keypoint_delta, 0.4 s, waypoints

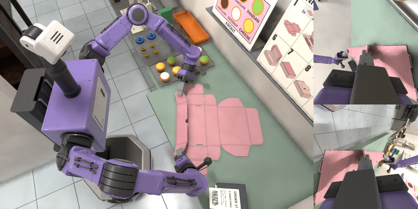R 29 980 342, -21 57 79, -50 -76 42, 2. L 49 980 656, -31 57 -76, 55 76 35, 2. Base. Camera 1018, -7 85 52, 100 8 0

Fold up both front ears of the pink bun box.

R520498511467522465459537450 L517498488471522537465537553 B500500500
